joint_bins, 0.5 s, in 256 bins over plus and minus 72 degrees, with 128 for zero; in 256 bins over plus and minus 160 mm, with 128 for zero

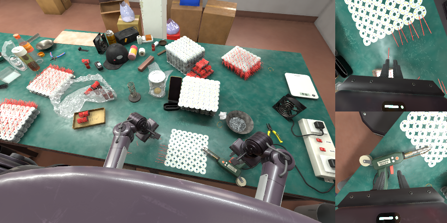R joints -7 -4 22 99 -67 -91 84, 372 -262 845, 0 1 -100, 63 77 1, 34. L joints -8 -6 9 89 -35 -71 84, 423 153 796, 15 -25 -96, -85 46 -25, 10. Torso joints 870. Base. Head 12 58. Camera 122 13 1566, 52 11 -85, 21 -98 0

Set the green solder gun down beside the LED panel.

131 118 125 123 103 146 135 51 136 121 152 119 89 132 111 23 128 128 128 128 128 128
